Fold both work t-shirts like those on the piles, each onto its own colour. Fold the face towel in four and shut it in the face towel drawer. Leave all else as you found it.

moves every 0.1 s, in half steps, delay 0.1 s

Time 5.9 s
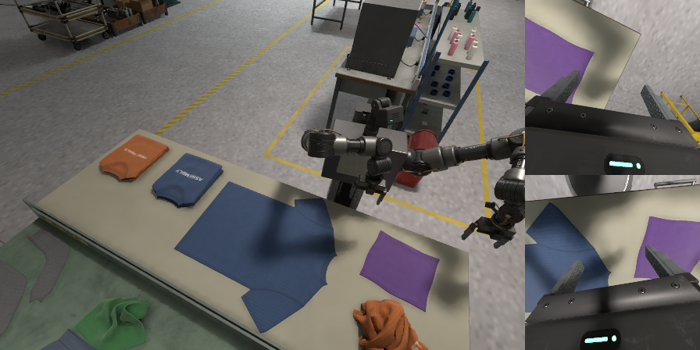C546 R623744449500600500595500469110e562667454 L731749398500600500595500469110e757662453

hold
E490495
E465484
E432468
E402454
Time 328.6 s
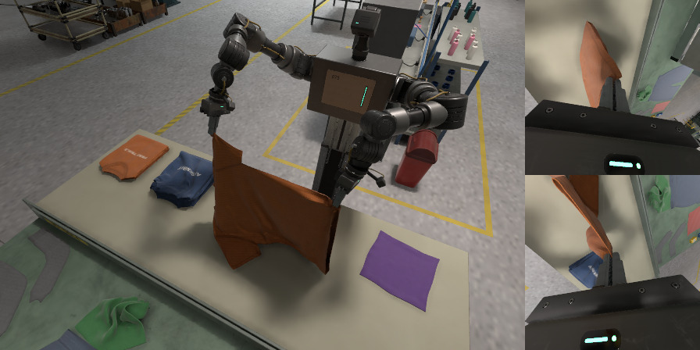C546 R455659460476594475439465429003e482594538 L566682393473593477442465427002e642612431

R496494497499500503500
R502498499 L504500498
hold
hold
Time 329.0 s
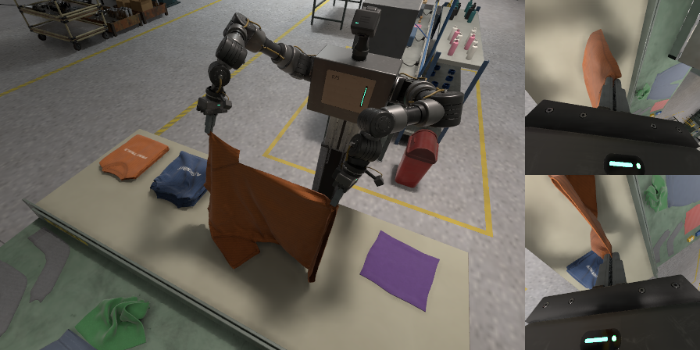C546 R454658459475593474439464429003e482594538 L565681392472593476442464427002e642612431

hold
hold
L499500503
hold
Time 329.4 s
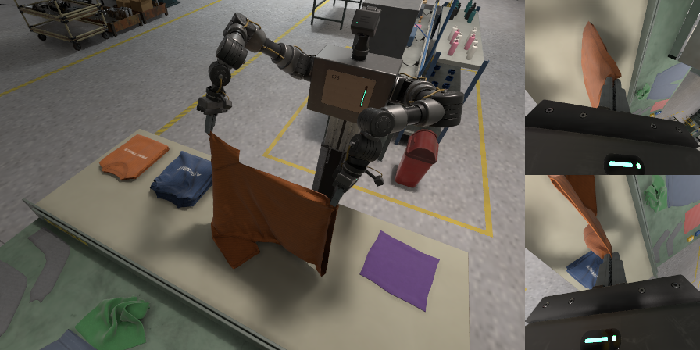C546 R454658460475593474439464429003e482594538 L565681393472593476442464427002e642612431

hold
hold
hold
hold
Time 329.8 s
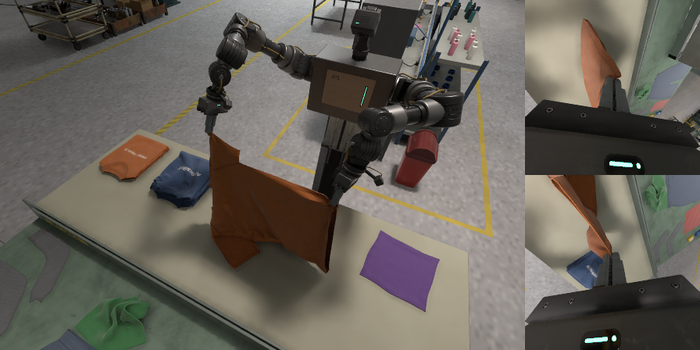C546 R454658460475593474439464429003e482594538 L565681393472593476442464427002e642612431

hold
hold
hold
hold
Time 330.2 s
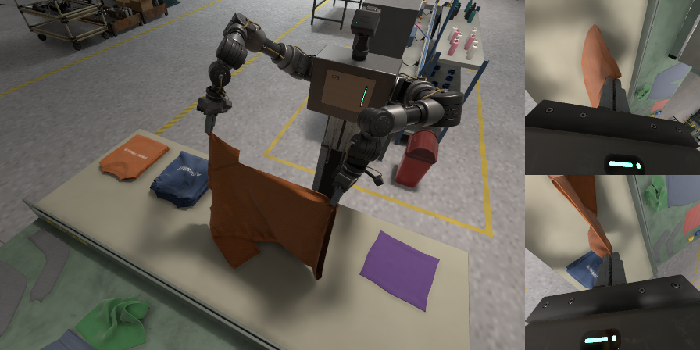C546 R454658460475593474439464429003e482594538 L565681393472593476442464427002e642612431

hold
hold
hold
hold
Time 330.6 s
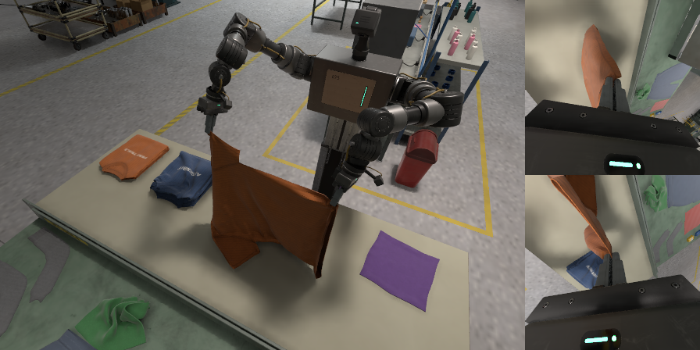C546 R454658460475593474439464429003e482594538 L565681393472593476442464427002e642612431

hold
hold
hold
hold
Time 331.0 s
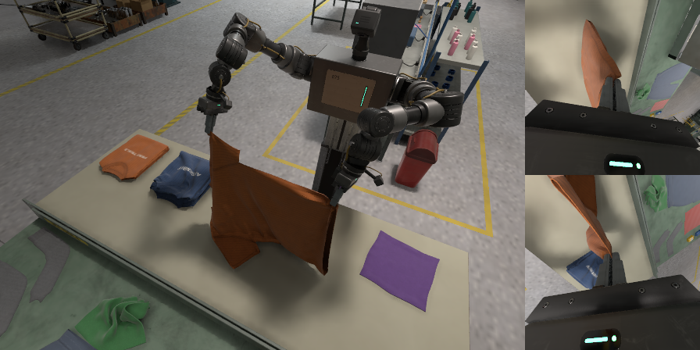C546 R454658460475593474439464429003e482594538 L565681393472593476442464427002e642612431

hold
hold
hold
hold
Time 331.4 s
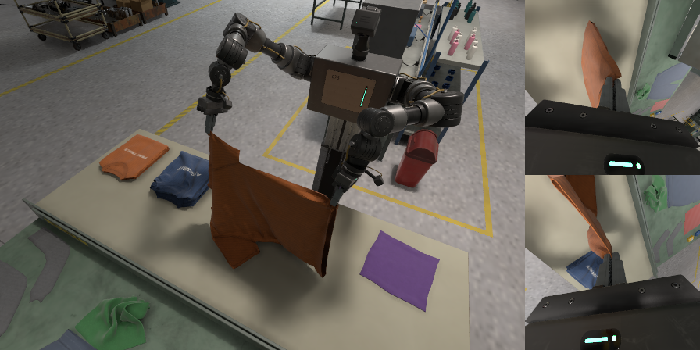C546 R454658460475593474439464429003e482594538 L565681393472593476442464427002e642612431

hold
hold
hold
hold
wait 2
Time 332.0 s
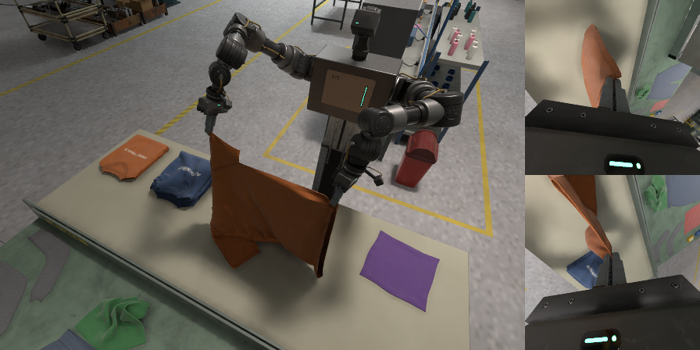C546 R454658460475593474439464429003e482594538 L565681393472593476442464427002e642612431

hold
hold
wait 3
R507510505 L506504499
R514522509501500497500 L513510500
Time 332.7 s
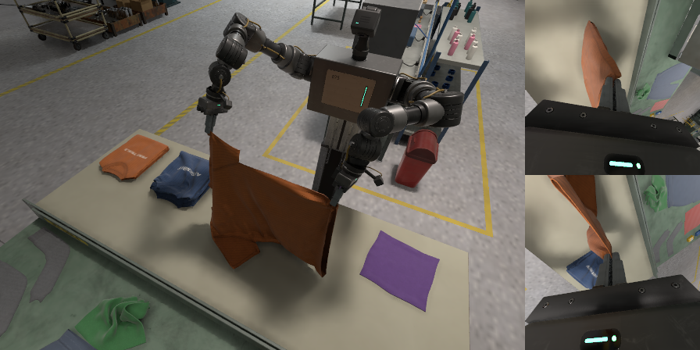C546 R455659460475593474439464429003e482595538 L565681393472593476442464427002e642612431

R524540515 L522516499502500499500
R529548516502500499500 L527520499
R530556523 L530524500502500499500
R528554523504500498500 L527526504502500499500
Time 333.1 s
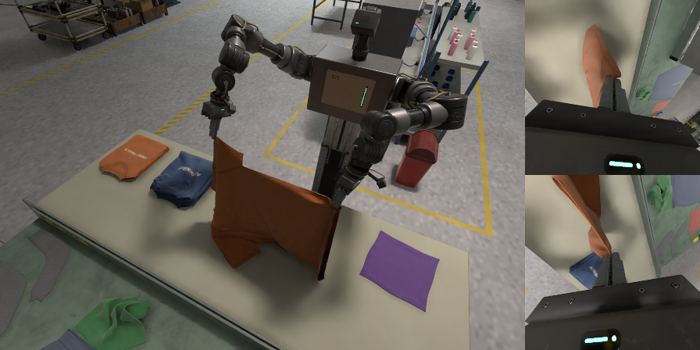C546 R459667462476594475439465429003e478598541 L569685393473593477442465427002e647614429

R526554527e484516513 L523528508504500498500
R522556529504500498500 L516528514
R522554533504500498500 L513528516502500499500
R521552536504500498500 L510528519502500499500
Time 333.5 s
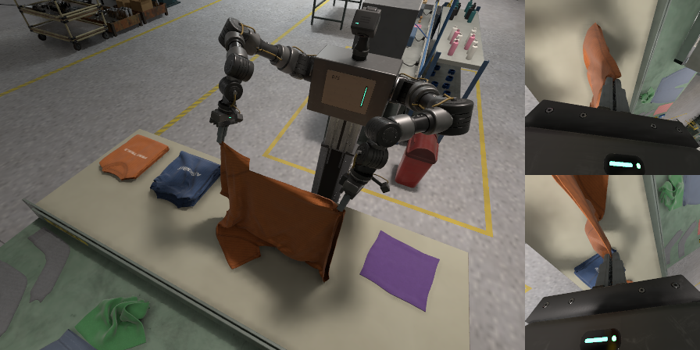C546 R464678468477595477439467428003e474602543 L573690394474594479441467426002e650617427

R521550536504500498500 L509528522504500498500
R521552536 L510528524
R522550538504500498500 L510528524502500499500
R522550541 L512530523502502499500
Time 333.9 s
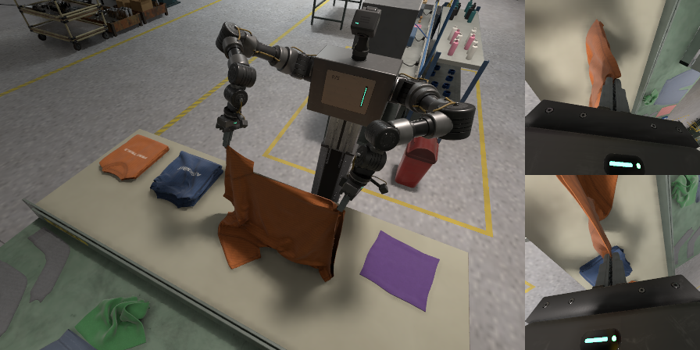C546 R469690476478595479438470427003e471606546 L576697399475595480441469425002e652620426

R522548541504500500500 L512528523e509510495
R522550541504500500500 L513528525504500498500e512508496
R523546540504498500500 L517528527e512510496
R524546541 L519532531e513514495
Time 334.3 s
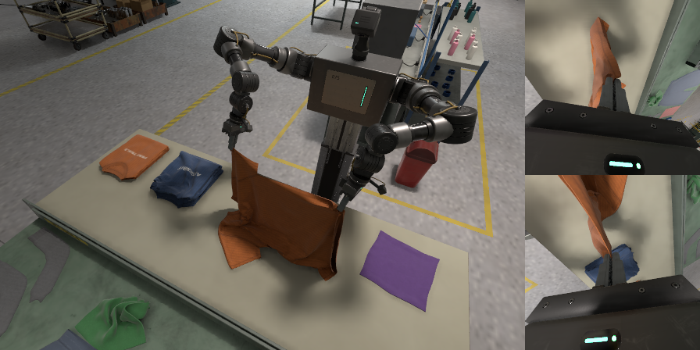C546 R473698483478596482438472426003e468611548 L578702404475595482441470425002e654623425

R523544544504500500500 L517532532502500499500
R523542544504500500500 L515532533
R524542546504498500500e493514504 L517532532502500499500
R524544546504498500500 L517532532502500499500
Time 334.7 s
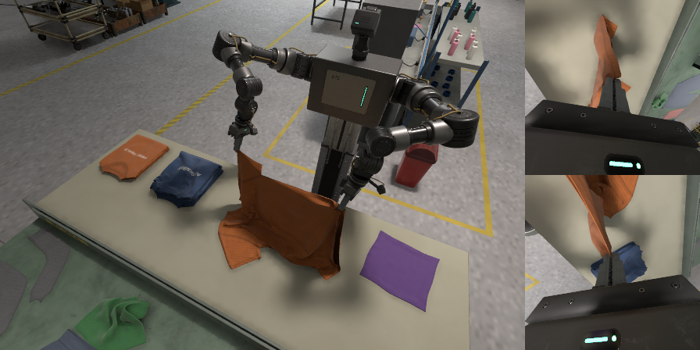C546 R477708492478596484439474425003e466615550 L581709410476595483441471425002e657626424

R524542546504500500500 L517532532
R524540546504500500500 L517532532502502499500
R521532539 L515526528502502499500
R513522529504498498500 L512518523
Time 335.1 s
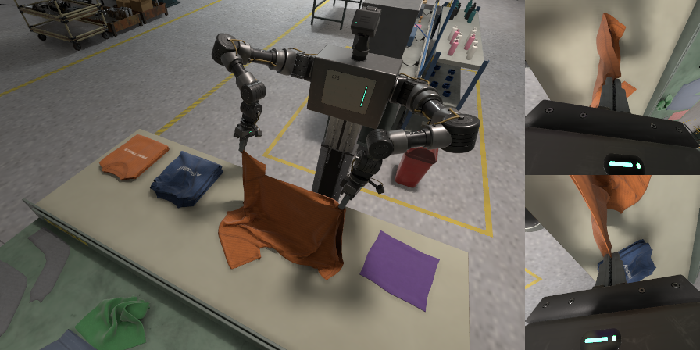C546 R482716501478597487440476424003e464618550 L584715416476596484440473425002e659630423

R506512515 L507510512
hold
hold
hold
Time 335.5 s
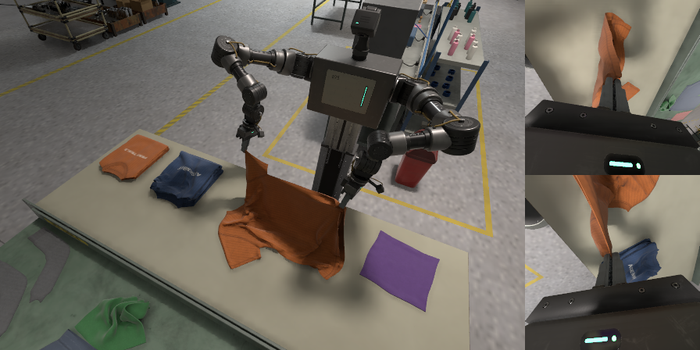C546 R483718503479597488440477423003e464620550 L586717418476596485440473425002e659631423

hold
hold
L502498499
R501500502
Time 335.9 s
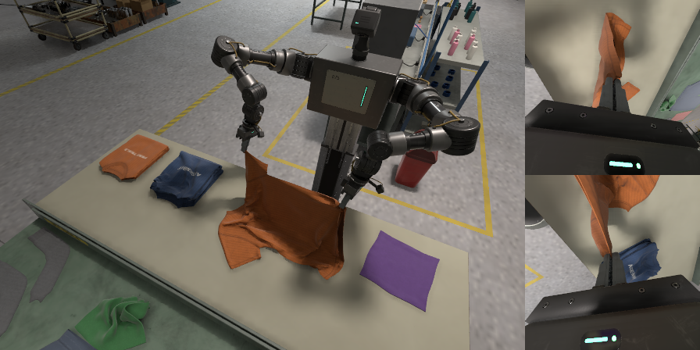C546 R483718503479597488440477423003e464620550 L586717418476596485440473425002e659631423

hold
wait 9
R494500506 L491498505
R484500513499502498500e489516526 L481498510
R475500522e477524551 L465496516501500502500
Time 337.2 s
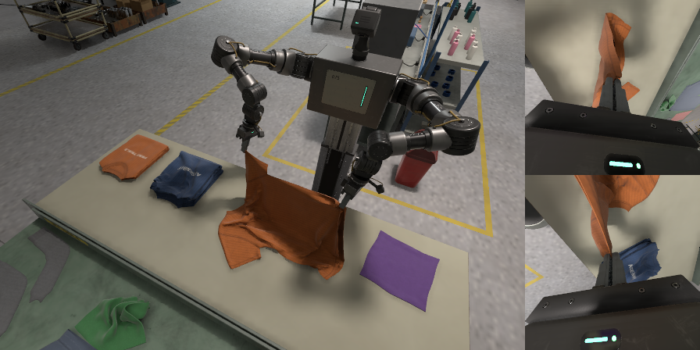C546 R483718504479597488440477423003e463621552 L585717419476596485440473425002e658630423

R468502529498500496500 L455496522501502502500
R463502533497500495500 L449494523501502502500
R463502533497502495500 L450496522501502502500
R468502533497502495500 L453496518502502504500
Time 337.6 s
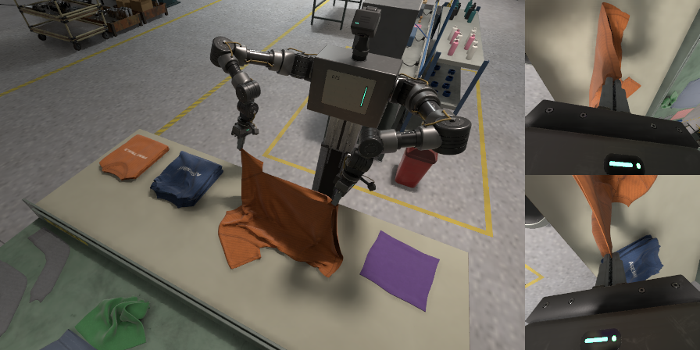C546 R476719509482597486438478424003e459625566 L576716423475596486439473425002e649631424

R469500532 L456496519
R469500530496502497500 L456496519500502504500e462496509
R467502531498502496500 L454496520e458494511
R466504534497502495500 L452494521501502502500e456500512
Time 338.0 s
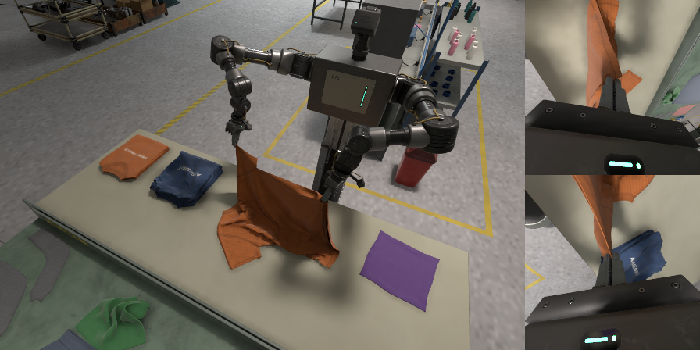C546 R470719516484597484437478426003e457629578 L567716426473595487439472426002e641630426

R468502533497500495500 L450494522501502502500e461500512
R471500527 L462498518502502504500e469500510
R481498519499500498500 L473498512
R491498509
